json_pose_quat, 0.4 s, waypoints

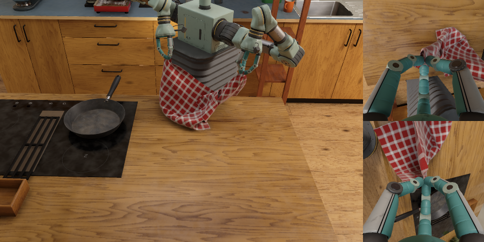R 438 156 257, 21 37 -91, 94 20 29, 0, tips 0 -8 147, 8 5 148, -1 7 145. L 311 506 272, 32 0 -95, 92 -25 31, 2, tips 0 12 145, 8 -2 145, -6 -2 146. Camera 1378 1223 980, -55 -57 -62, -72 69 1
{"right": {"position": [0.438, 0.156, 0.257], "rotation": [0.030, -0.597, -0.773, -0.213], "gripper": 0.000, "thumb": [0.000, -0.008, 0.147], "index": [0.008, 0.005, 0.148], "middle": [-0.001, 0.007, 0.145]}, "left": {"position": [0.311, 0.506, 0.272], "rotation": [0.099, 0.781, 0.602, 0.131], "gripper": 0.002, "thumb": [0.000, 0.012, 0.145], "index": [0.008, -0.002, 0.145], "middle": [-0.006, -0.002, 0.146]}}

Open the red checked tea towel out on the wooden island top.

{"right": {"position": [0.439, 0.141, 0.277], "rotation": [0.031, -0.598, -0.773, -0.211], "gripper": 0.049, "thumb": [0.000, 0.025, 0.122], "index": [-0.032, -0.018, 0.106], "middle": [0.031, -0.018, 0.108]}, "left": {"position": [0.293, 0.509, 0.267], "rotation": [0.099, 0.788, 0.593, 0.133], "gripper": 0.039, "thumb": [0.000, -0.016, 0.125], "index": [-0.027, 0.016, 0.110], "middle": [0.030, 0.017, 0.109]}}
